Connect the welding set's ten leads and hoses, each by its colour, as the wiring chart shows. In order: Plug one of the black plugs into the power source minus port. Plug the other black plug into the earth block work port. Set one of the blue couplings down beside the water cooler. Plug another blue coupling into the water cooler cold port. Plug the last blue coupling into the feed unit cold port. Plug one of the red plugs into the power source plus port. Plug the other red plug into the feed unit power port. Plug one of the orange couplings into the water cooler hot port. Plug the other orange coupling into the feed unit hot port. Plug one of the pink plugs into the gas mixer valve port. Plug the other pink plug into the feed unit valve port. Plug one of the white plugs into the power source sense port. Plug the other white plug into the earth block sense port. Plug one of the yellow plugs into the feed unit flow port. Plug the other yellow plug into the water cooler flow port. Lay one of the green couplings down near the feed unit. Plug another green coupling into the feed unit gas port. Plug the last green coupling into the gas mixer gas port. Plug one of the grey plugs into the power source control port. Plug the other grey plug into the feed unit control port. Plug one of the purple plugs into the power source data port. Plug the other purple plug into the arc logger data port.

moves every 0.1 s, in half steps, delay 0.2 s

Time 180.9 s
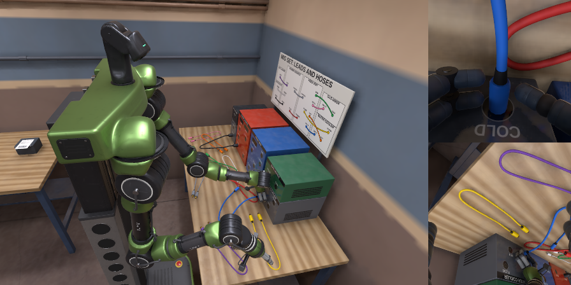C534 R544708372517592534411500546126t500425645i512574647m488574647e442697367 L579754484520598504481500598027t500523629i512479630m488478630e486682470

L484462501500498500500t500502500i500498500m500498500
L476456507498494500500
L467454516498488500500t500504500i500496500m500496500
L459462524500482498500
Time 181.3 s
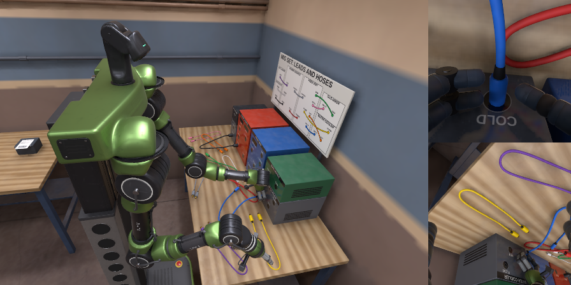C534 R544708372517592534411500546126t500425645i512574647m488574647e442697367 L576749484520598504480500598029t500524629i512478630m488477631e483684471

L454474531500478500500t500504500i500496500m500496500
L452484535500476500500
L450492537500476500500t500503500i500497500m500497500
L450500539500476500500
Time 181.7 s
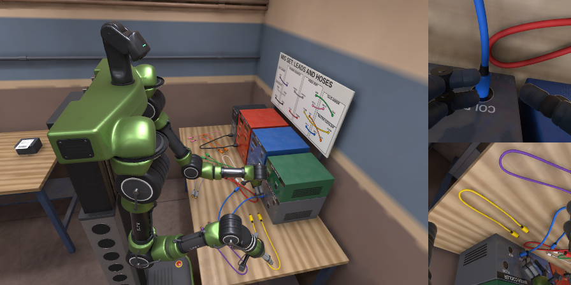C534 R544708372517592534411500546126t500425645i512574647m488574647e442697367 L570744489520598506470500595037t500528629i512474630m488473631e478687472

L450508541500476502500i500498500
L450514543500474502500
L450520543500476502500t500501500m500499500
L452526543500476502500
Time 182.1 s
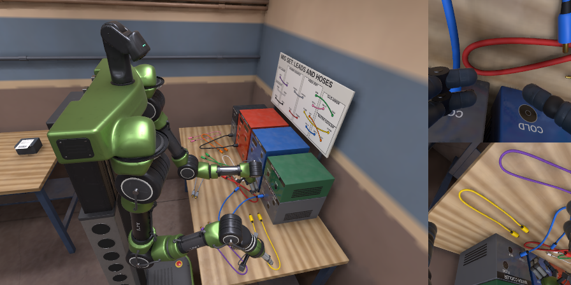C534 R544708372517592534411500546126t500425645i512574647m488574647e442697367 L562745495518598508457500590041t500530629i512472630m488472631e473690474

L452530541500476502500i500499500m500499500
L454530541500476500500
L454530541500476500500t500501500m500499500
L456526538500478500500
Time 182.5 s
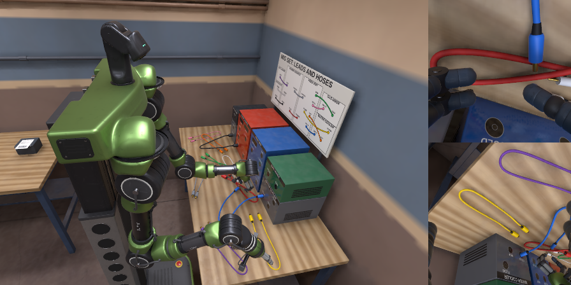C534 R544708372517592534411500546126t500425645i512574647m488574647e442697367 L555749502516598511445500584042t500530629i512471630m488471631e469691476

L462524536500480502500
L469518528500486502500
L477512519500490502500
L486506509500494500500
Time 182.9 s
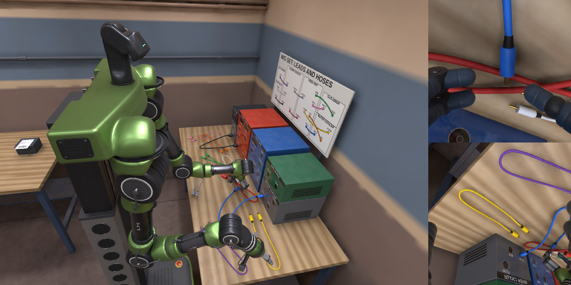C534 R544708372517592534411500546126t500425645i512574647m488574647e442697367 L549754507515598512436500577044t500531629i512471630m488470631e466692478

hold
hold
hold
hold
